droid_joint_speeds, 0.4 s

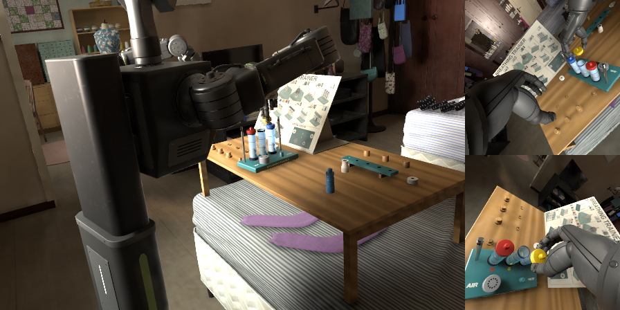R joints 104 10 -108 84 88 -42 30, 548 106 384, 0 0 -100, 64 77 0, 26, tips 13 18 104, 20 56 105, 6 58 105, -9 36 47, -18 35 43. L joints 129 78 -114 116 94 -63 14, 479 306 482, 1 0 -100, -91 42 -1, 44, tips 12 -11 105, 20 -67 105, 5 -67 105, -8 -34 55, -18 -33 50. Torso joints 675. Base. Camera -429 -802 698, 63 71 -31, 72 -68 -10

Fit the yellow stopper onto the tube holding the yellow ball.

[-0.05, -0.07, -0.04, -0.03, -0.07, 0.05, 0.08, 0.86, 0.000, 0.000, 0.000, 0.000, 0.000, 0.000, 0.000, 0.000, 0.000, 0.000, 0.000, 0.000, 0.000, 0.000, 0.000, 0.00, 0.00, 0.00, 0.00, 0.00, 0.00, 0.00, 0.46, 0.000, 0.000, 0.000, 0.000, 0.000, 0.000, 0.000, 0.000, 0.000, 0.000, 0.000, 0.000, 0.000, 0.000, 0.000, -0.001, 0.000, 0.000, 0.000]
